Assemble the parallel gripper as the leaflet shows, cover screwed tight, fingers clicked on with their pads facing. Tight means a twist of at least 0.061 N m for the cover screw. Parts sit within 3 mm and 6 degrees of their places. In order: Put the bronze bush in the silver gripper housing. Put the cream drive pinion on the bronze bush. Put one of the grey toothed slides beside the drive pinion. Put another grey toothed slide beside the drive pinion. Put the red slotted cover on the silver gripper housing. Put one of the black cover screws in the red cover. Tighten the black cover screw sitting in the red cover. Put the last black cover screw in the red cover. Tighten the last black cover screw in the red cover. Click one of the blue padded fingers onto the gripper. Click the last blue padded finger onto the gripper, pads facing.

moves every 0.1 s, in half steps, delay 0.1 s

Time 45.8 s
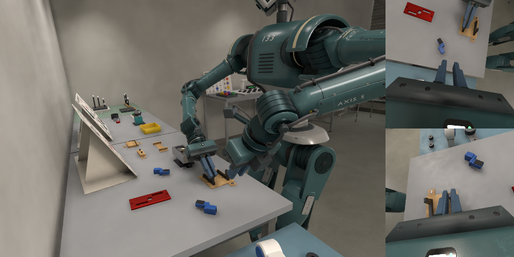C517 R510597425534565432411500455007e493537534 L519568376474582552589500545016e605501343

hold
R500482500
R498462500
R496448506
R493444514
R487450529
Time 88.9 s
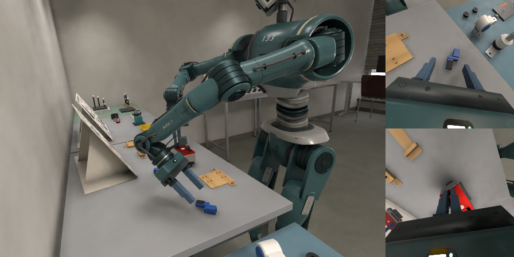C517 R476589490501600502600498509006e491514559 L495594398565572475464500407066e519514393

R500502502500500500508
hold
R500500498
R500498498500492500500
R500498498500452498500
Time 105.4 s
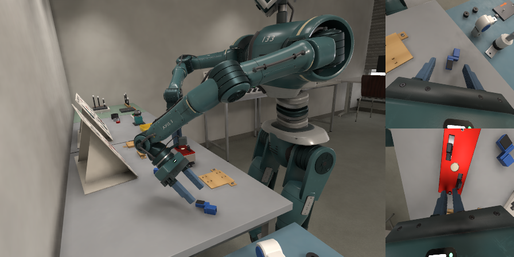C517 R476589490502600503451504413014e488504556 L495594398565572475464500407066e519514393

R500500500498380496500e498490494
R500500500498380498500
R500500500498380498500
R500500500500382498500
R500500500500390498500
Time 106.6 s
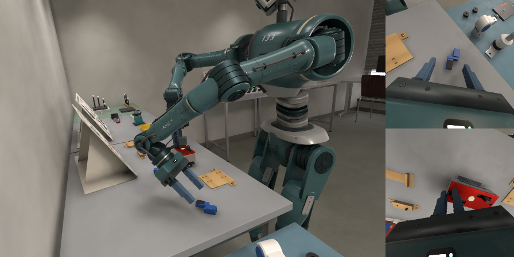C517 R476589490501600503584500446014e487501555 L495594398565572475464500407066e519514393

hold
hold
hold
R500500500500508500500
R500500500500548500500e500498500
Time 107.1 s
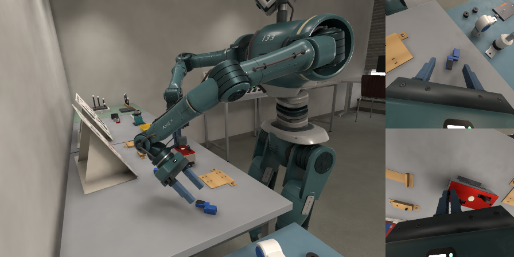C517 R476589490502600503584500446006e487501555 L495594398565572475464500407066e519514393

R500500500500592502500
R500500500502614504500
R500500500502618504500
R500500500502620502500e500504500
R500500500500620502500
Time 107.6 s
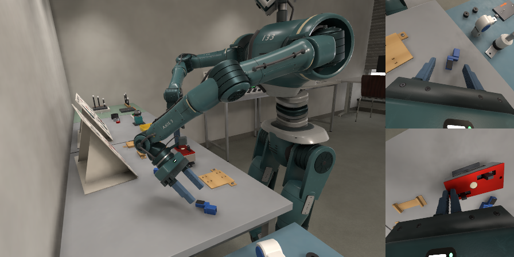C517 R476589490502600503513503401006e488503556 L495594398565572475464500407066e519514394

R500500500502620504500
R500500500502620504500
R500500500502618504500
R500500502500618502500e502506504
R500500502500620502500
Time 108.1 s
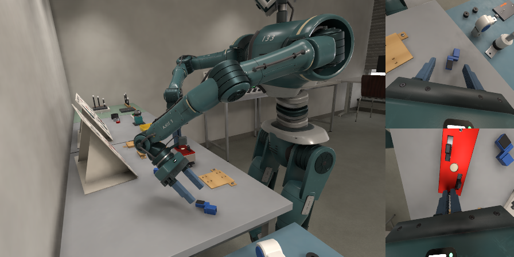C517 R476589490501600503419503442006e488505556 L495594398565572475464500407066e519514393

R500502502502620502500
R500502502502618504500
R500502502502618504500e500504498
R500502502502618502500
R500502502502620502500
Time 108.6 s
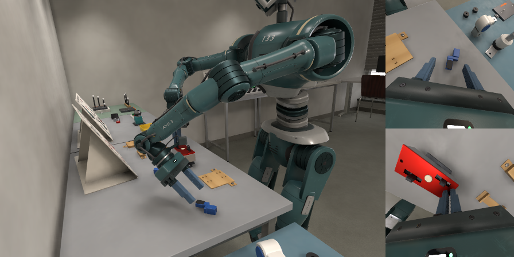C517 R476589490501600502410500544006e489507557 L495594398565572475464500407066e519514393

R500500502502620502500
R500500502502620502500
R500500502504618502500
R500500502504618502500e500504498
R500500500502620504500
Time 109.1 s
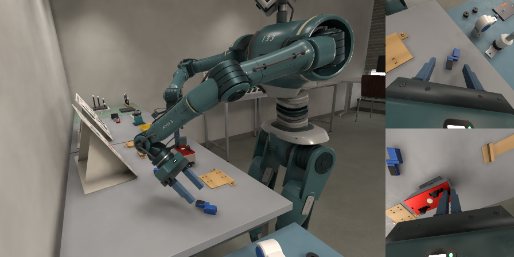C517 R475589490502600502497498600006e489510558 L495594398565572475464500407066e519514393

R500500500502620504500
R500500500502620502500
R500500500502618502500
R500500500502620502500e502508502
R500500500502612502500
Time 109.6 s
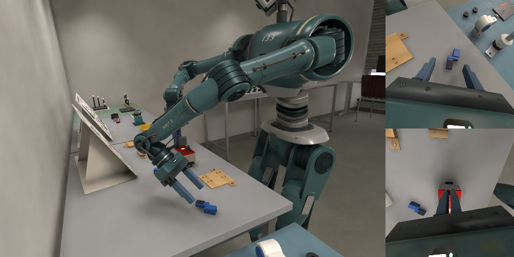C517 R476589490502600503587497550006e490513559 L495594398565572475464500407066e519514393

R500500500502570502500
R500500500500528502500
hold
R500500500500500500500
R500500500500498500510
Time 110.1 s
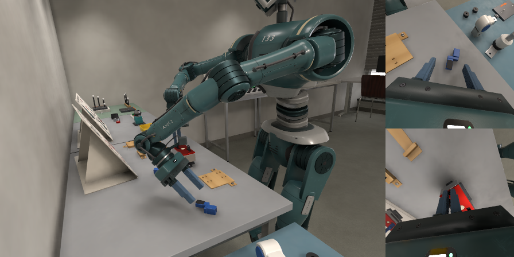C517 R476589490501600502600498509006e491514559 L495594398565572475464500407066e519514393

R500500500500498500508
R500500500500500500500
hold
hold
hold
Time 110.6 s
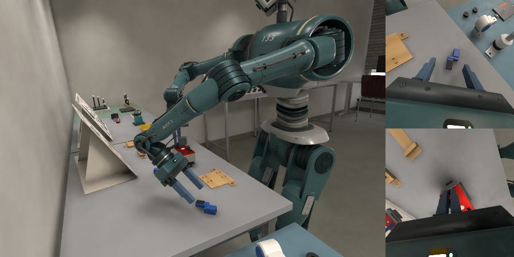C517 R476589490501600502600498509010e491514559 L495594398565572475464500407066e519514393

hold
hold
R500500500500492500500
R500500500500452498500
R500500500500408498500
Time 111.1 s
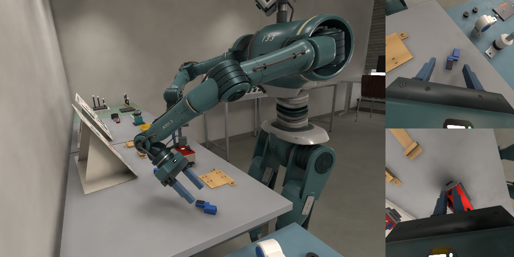C517 R476589490502600503597498523014e490513559 L495594398565572475464500407066e519514393

R500500500498386498500e496486496
R500500500498380498500
R500500500498380496500
R500500500500380496500
R500500500498382498500e496484496
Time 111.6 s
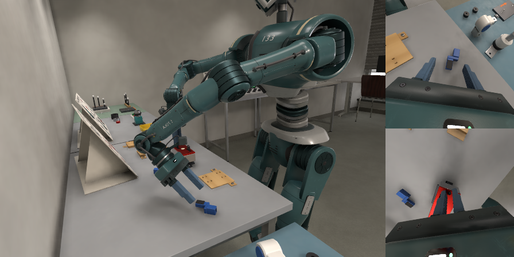C517 R476589490502600503528497596014e490511558 L495594398565572475464500407066e519514393

R500500500498382498500
R500500500498382498500
R500500500500380498500
R500500500498380498500
R500500500498380496500
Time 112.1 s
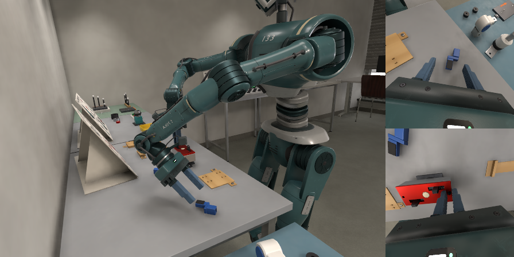C517 R476589490501600503428499570014e489508558 L495594398565572475464500407066e519514393

R500500500500380496500e496486494
R500500500500382498500
R500500500498382498500
R500500500498380496500
R500500500498380496500
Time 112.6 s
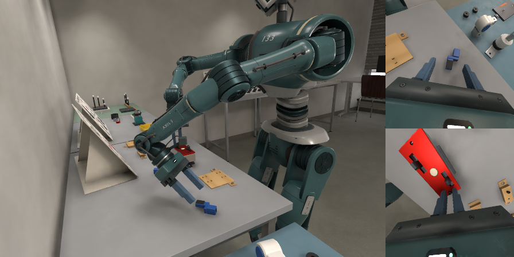C517 R476589490502600503405502470014e488505557 L495594398565572475464500407066e519514393

R500500500498380498500e498488496
R500500500500382498500
R500498500500380498500
R500500500500380496500
R500500500498382496500
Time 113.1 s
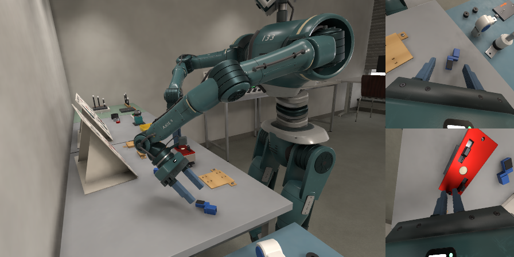C517 R476589490501600503482503402014e488503556 L495594398565572475464500407066e519514393

R500500500498382496500e498486498
R500500500498380498500
R500500500500380498500
R502500500500390498500
R500500500500428498500
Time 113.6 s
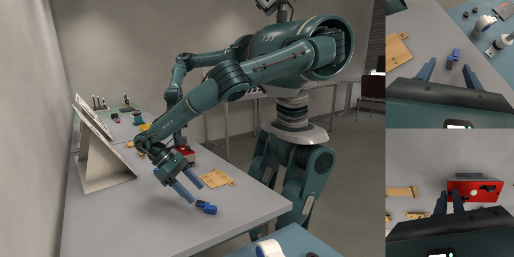C517 R476589490501600503577501436014e487501555 L495594398565572475464500407066e519514393

hold
hold
R500500500500500500500
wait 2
R500500500500500500486
hold
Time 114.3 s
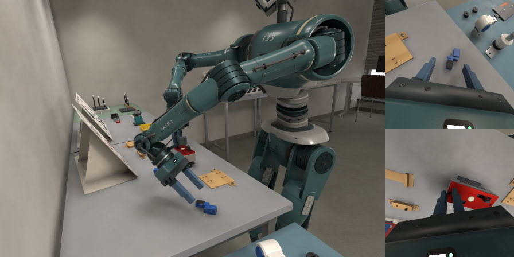C517 R476589490502600503584500446011e487501555 L495594398565572475464500407066e519514393

hold
hold
R500500500500508500500
R500500500500550500500
R500500500500596502500
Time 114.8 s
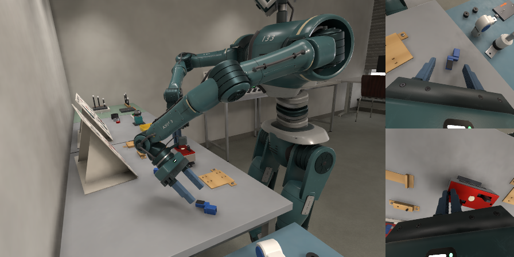C517 R476589490502600503576500435007e487501555 L495594398565572475464500407066e519514393

R500500500502618504500e500502500
R500500500502622504500
R500500500502622502500
R500500500500622502500
R500500502502624504500
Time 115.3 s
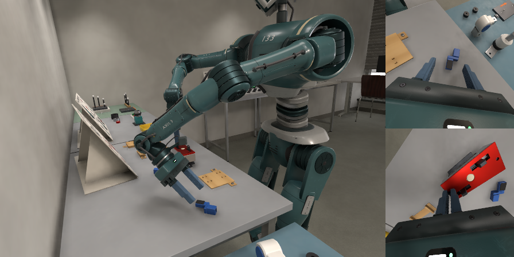C517 R476589490502600502477503403007e488503556 L495594398565572475464500407066e519514393

R500500502502624504500e500502500
R500500502502622502500
R500500502502622502500
R500500502502624502500
R500500502502624504500
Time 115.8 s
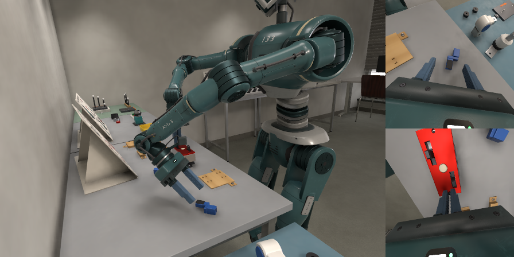C517 R476589490502600502403502478006e488505557 L495594398565572475464500407066e519514393

R500500502502622504500
R500500502502622502500e502506502
R500500502502622502500
R500500502502624502500
R500500502502624504500
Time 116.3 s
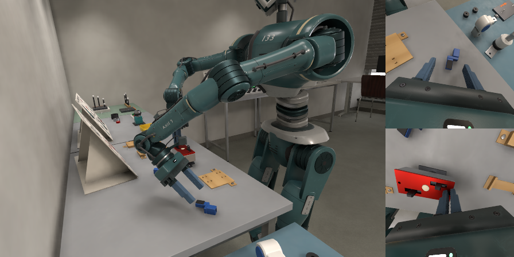C517 R475589490502600502437500577006e489508558 L495594398565572475464500407066e519514393

R500500502502624504500e502508502
R500500500502622502500
R500500500502622502500
R500500500502624502500
R500500500502616502500e502508502
